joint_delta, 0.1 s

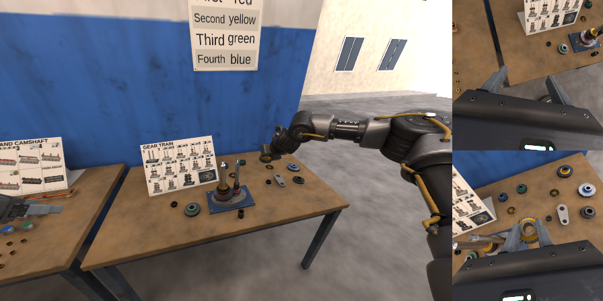R joints 110 42 -112 94 -53 -22 -39, 715 -334 1064, 71 -4 -71, -5 -100 0, 32. L joints 140 77 -121 123 -61 3 -65, 510 412 1116, 59 -26 -77, -40 -92 0, 80. Torso joints 729. Base. Head -11 30. Camera 139 -18 1450, 85 -17 -50, -20 -98 0

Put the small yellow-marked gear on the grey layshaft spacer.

R524439515488459519551480 L502501501499499502499500 T499 B500500500
